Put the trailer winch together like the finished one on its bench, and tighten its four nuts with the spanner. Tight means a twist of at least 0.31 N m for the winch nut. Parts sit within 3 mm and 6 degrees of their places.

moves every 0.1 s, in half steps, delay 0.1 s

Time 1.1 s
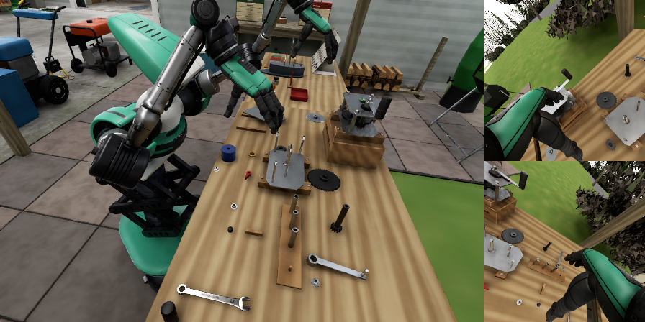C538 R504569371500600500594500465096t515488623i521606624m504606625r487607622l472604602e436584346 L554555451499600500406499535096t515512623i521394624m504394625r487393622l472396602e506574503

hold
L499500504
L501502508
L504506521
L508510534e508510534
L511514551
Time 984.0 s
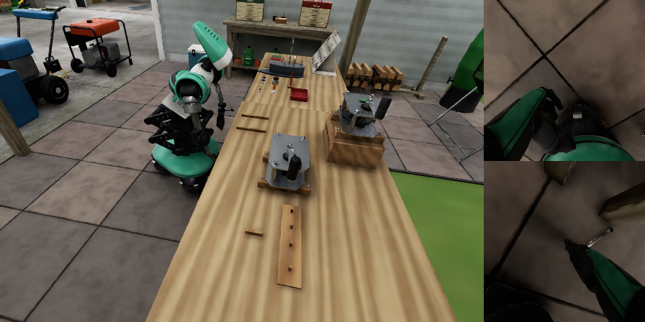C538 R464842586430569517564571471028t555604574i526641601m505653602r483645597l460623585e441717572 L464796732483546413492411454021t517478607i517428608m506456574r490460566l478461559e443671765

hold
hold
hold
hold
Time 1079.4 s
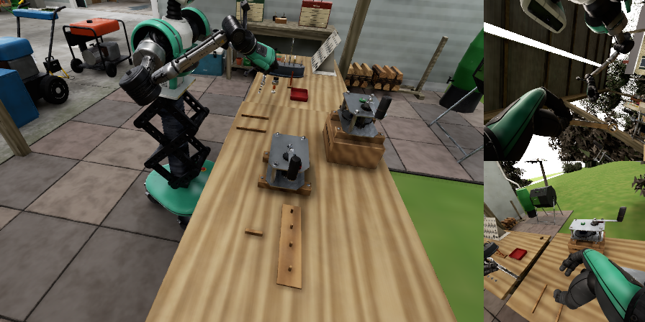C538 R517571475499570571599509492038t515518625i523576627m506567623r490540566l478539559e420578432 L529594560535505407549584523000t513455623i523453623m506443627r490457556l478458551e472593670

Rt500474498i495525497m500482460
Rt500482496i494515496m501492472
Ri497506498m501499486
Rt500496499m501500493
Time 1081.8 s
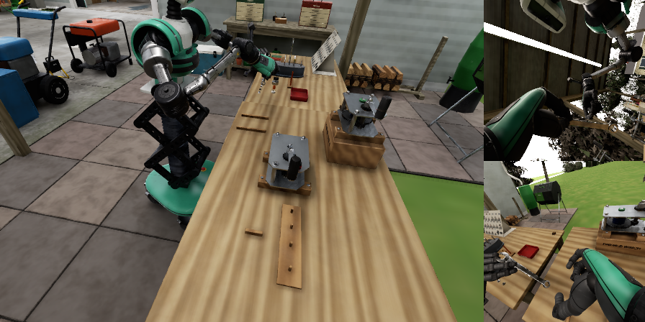C538 R525593524499570571599510492033t516514610i516580610m506543575r490540566l478539559e441593441 L529594560535505407549584523000t513456623i523453623m506444627r490457556l478458551e472593670

R512532569t500504498i500496498
R510526559t500505499i500495499
R506518544i500495500
R503512529t501504500i501495500
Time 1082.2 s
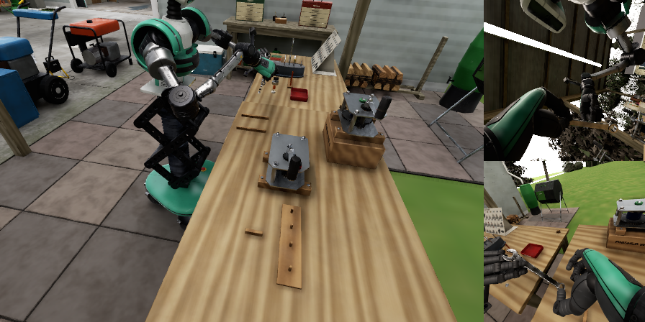C538 R528600538499570571599510492022t516521606i517572607m506543575r490540566l478539559e450599448 L529594560535505407549584523000t513456623i523453623m506444627r490457556l478458551e472593670

R501506516
R501502506
Rt500501500
Rt499498500i500499500
Rt500503498i501494498m500500498r500500499l501500499
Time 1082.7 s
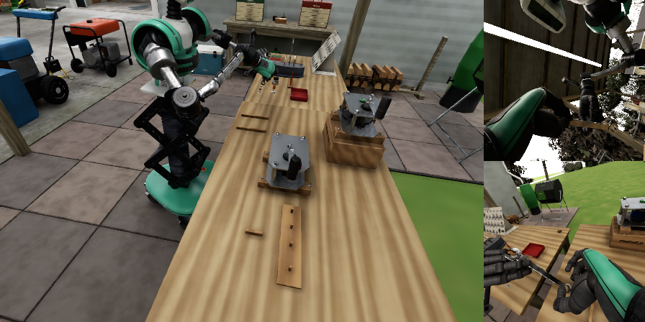C538 R528601540499570571599510492018t517523607i517569607m506543575r490540566l478539559e451600450 L529594560535505407549584523000t513456623i523453623m506444627r490457556l478458551e472593670

R500500500t500501500i499500500m500500499r500500501l501500501
Rr500500501l500500501
R500502502t500500501i499503501m500500501
R499506506
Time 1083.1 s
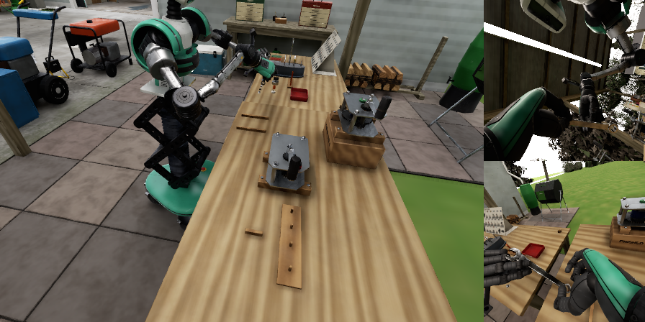C538 R528601540499570571599509492016t517524606i517568607m506543573r490540566l479539560e451600450 L529594560535505407549584523000t513456623i523453623m506444627r490457556l478458551e472593670

R501508508
R501510508t500501500
R500512510i500499500
R498514512t501504499i501497499m500500499r500500499l501500499
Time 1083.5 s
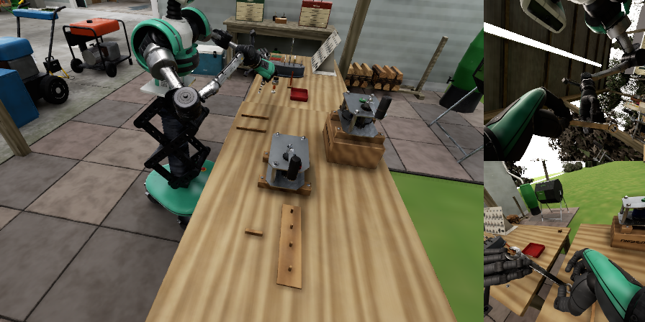C538 R528602541499570571599509492016t517525607i517569608m506543574r490540566l478539560e452601450 L529594560535505407549584523000t513456623i523453623m506444627r490457556l478458551e472593670

R498514512t500500499i500499500m500501500l501500500
R500516510t501504499i501496499m500500499l500500499
R500516510t500499500i500500501m500500501l500500501
R500514510t500503499i500497499m500500499l500500499
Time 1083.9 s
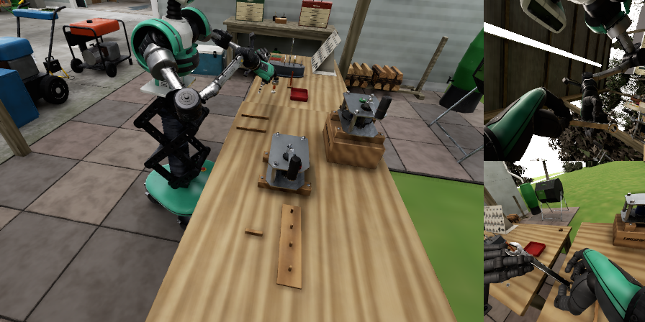C538 R528606544499570571599510492012t517528606i518566607m506544573r490540566l479539559e452603452 L529594560535505407549584523000t513456623i523453623m506444627r490457556l478458551e472593670

R500512512t500499501i500501501m500500501r500500501l500500501
R500510510
R501508508e502498500
R499506504
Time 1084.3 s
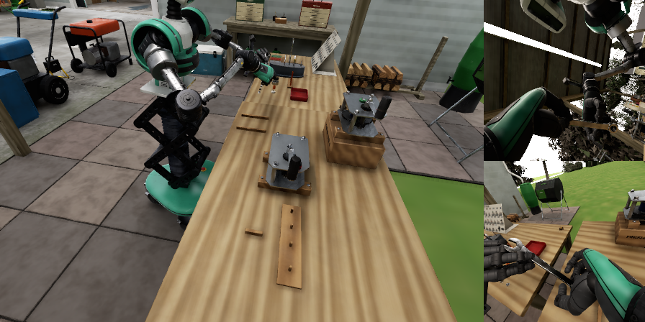C538 R528608546499570571599509492012t517527606i518567608m506543574r490540566l478539560e452604453 L529594560535505407549584523000t513456623i523453623m506444627r490457556l478458551e472593670

hold
hold
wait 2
Rt500504500i500496500
Rt500505500i500495500
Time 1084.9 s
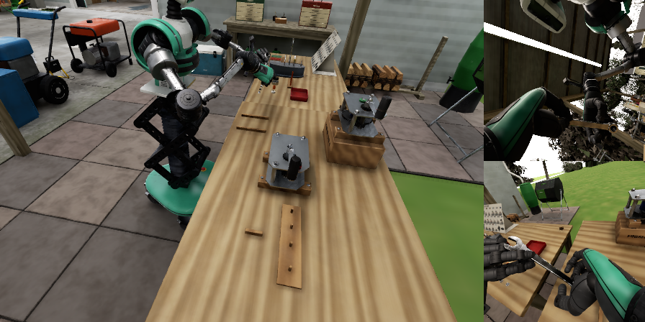C538 R528609546499570571599509492013t517527607i518567608m506543574r490540567l478539560e452603453 L529594560535505407549584523000t513456623i523453623m506444627r490457556l478458551e472593670

Ri500495500
Ri500495500
Rt500501500i501494500
Rt500502500i501494500
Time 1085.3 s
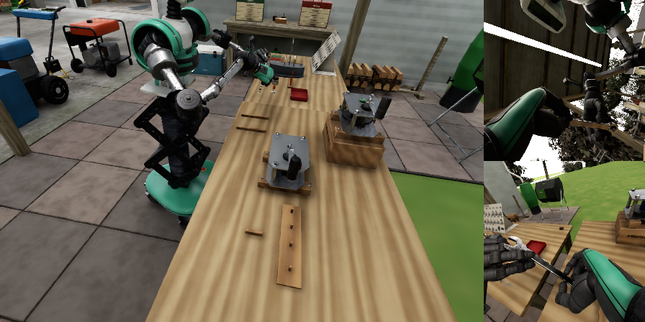C538 R528609546499570571599509492005t517532607i518561608m506543574r490540567l478539560e452603453 L529594560535505407549584523000t513456623i523453623m506444627r490457556l478458551e472593670

Rt500503500i500499500
Rt500499499i500498499
Rt501501498i501496497m500500499r500500499l501500499
Rt501504497i501493496m500500497r500500497l501500497
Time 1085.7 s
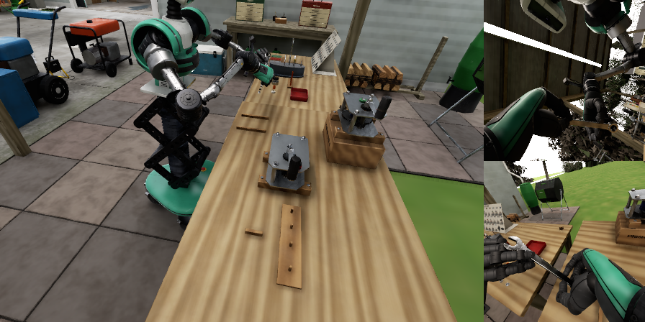C538 R528609546499570571599509492003t517533606i518558609m506543574r490540567l478539560e452603453 L529594560535505407549584523000t513456622i523453623m506444627r490457556l478458551e472593670

hold
Rt500505498i501494497m500500497r500500497l501500497 L500500500
Rm500500497r500500497l501500497
Rm500500497r500500497
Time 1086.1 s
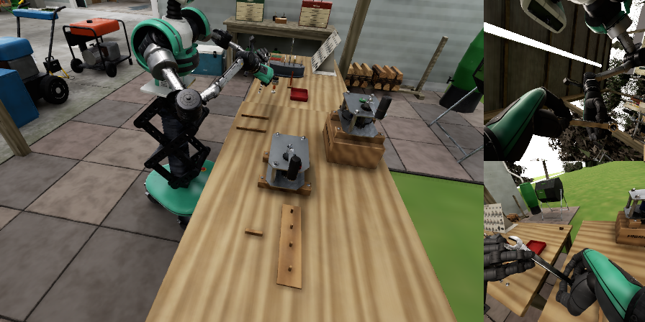C538 R528609546499570571599509492001t518534606i519557608m506544571r490540563l479539556e452603453 L529594560535505407549584522000t513456622i523453623m506444627r490457555l478458551e472593670

Rm500500497r500500497l500500498
hold
Rm500500497r500501497l500500498
hold
Rm500500497l500501498
hold
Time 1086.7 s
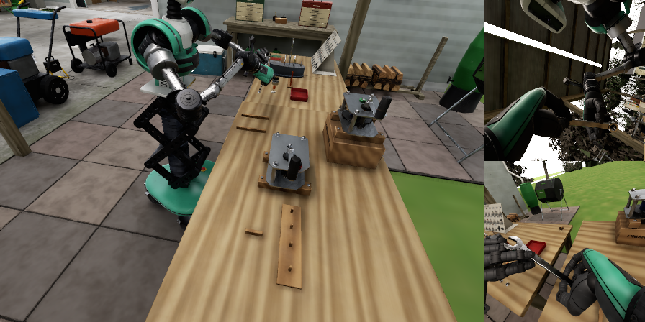C538 R528609546499570571599509492001t518534606i519557608m506544564r491540558l479540552e452603453 L529594560535505407549584523000t513456622i523453623m506444627r490457555l478458551e472593670

Rm500501498r499501499
Lt506489496i498504498m499517489
Rm500501499r500501499l500501499 Lt501498499i500501500m500504498
Lt500501500i500499500m499500500
Lt500502500m498499500
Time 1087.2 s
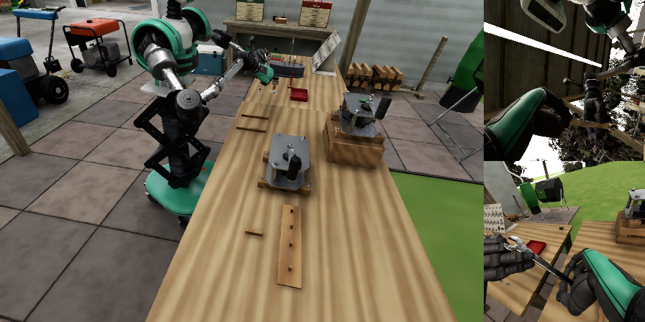C538 R528609546499570571599509492002t518534606i519557608m506545563r490541557l478541551e452603453 L529594560535505407549584522000t513456622i523452623m507442628r490457556l478458551e472593670

Rr499501499l500501500 Lt501502500i500498499m499499499
Lt501503500i500497500m499498499
Lt502508501i501491501m499494498r500501502l500501501
Lt502515502i502485502m500489498r500503503l500500503
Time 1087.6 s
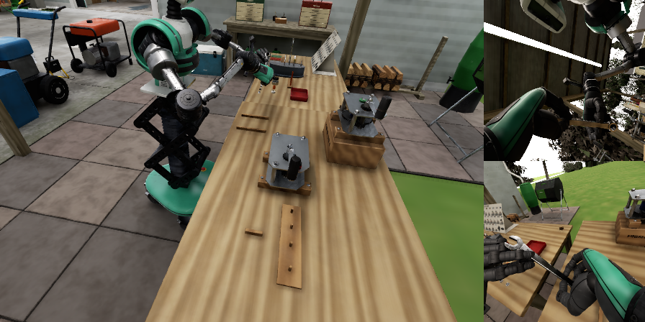C538 R528609546499570571599509492002t518534606i519557608m506545563r490542556l478542551e452603453 L529594560535505407549584523000t512459622i523450623m505440627r490457556l478458551e472593670

Lt502518501i501481502m501488498r500502506l500501503
Lt501513501i500486502r500501504l501503504
Li499492501m501497500l501502505
Lr500500502
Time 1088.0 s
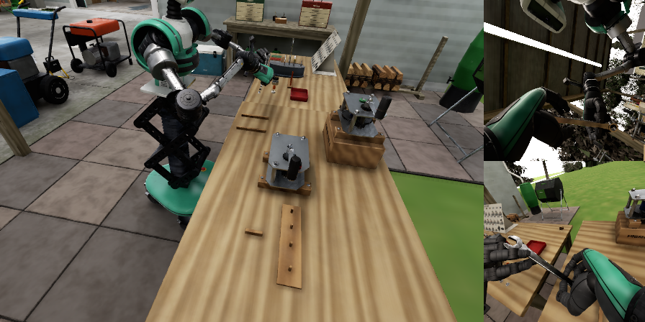C538 R528609546499570571599509492002t518534606i519557608m506545563r489542556l478542551e452603453 L529594560535505407549584523032t515476624i524431625m506428625r490460561l478460555e472593670

Lr500500502
Lr500500502l500500502
Lr500500502
Lr500500502
Lr500500502
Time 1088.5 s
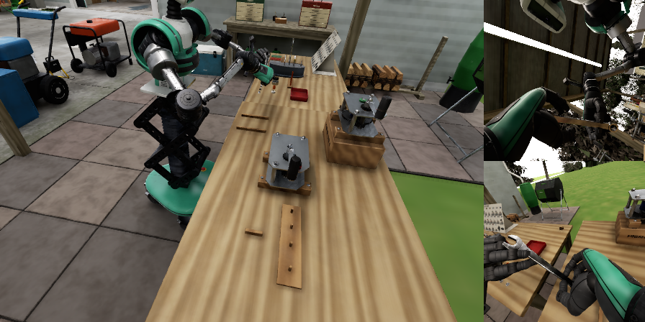C538 R528609546499570571599509492002t518534606i519557608m506545563r489542556l478542551e452603453 L529594560535505407549584523036t514478624i524428625m507427625r490460564l479461560e472593670

L498502502
L497502504
L495504505
L495504505
hold
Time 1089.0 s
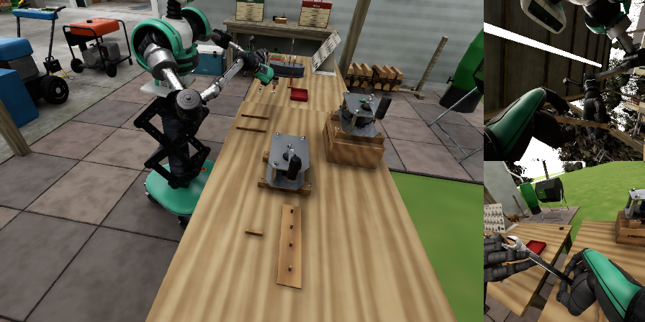C538 R528609546499570571599509492002t518534606i519557608m506545563r489542556l478542551e452603453 L529595561535505407549584523036t514478624i524428625m507427625r490460566l479461560e472593671

L497502504
hold
hold
hold
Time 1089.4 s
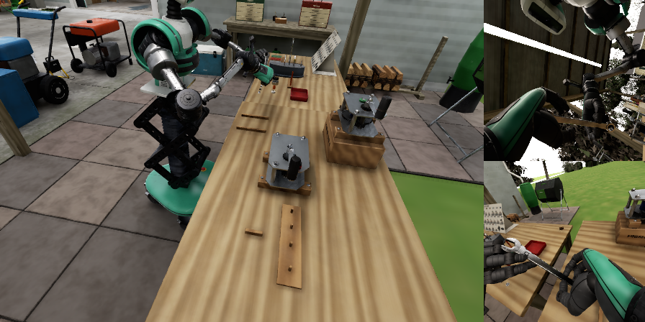C538 R528609546499570571599509492002t518534606i519557608m506545563r489542556l478542551e452603453 L528595562535505407549584523036t514478624i524428625m507427625r490460566l479461560e471592671

hold
hold
L500498498
hold
L502498500
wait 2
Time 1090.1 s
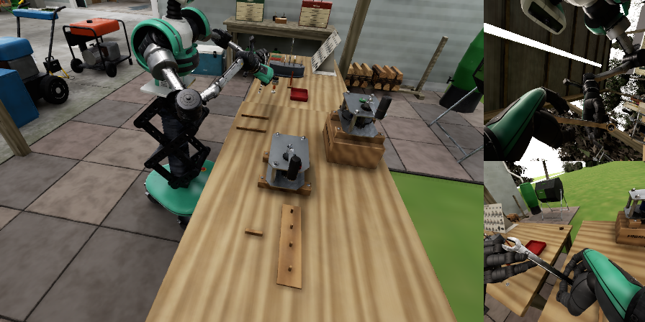C538 R528609546499570571599509492002t518534606i519557608m506545563r489542556l478542551e452603453 L528595562535505407549584523036t514478624i524428625m507427625r490460566l479461560e472592671

L496500499
L492500501
L483500503
L477500506
L470500509
